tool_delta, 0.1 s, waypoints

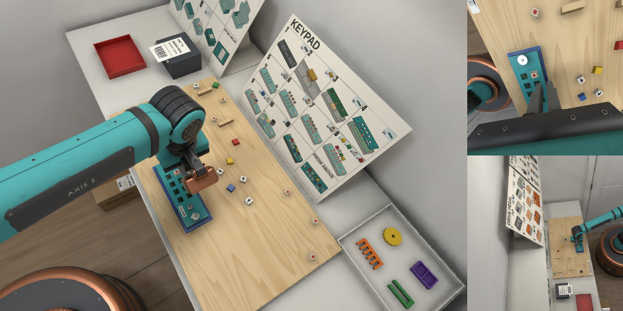R -76 638 308, 0 100 0, 86 0 52, 9. Camera 721, 6 87 48, 100 -7 0

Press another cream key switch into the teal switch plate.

R448570494500500501501
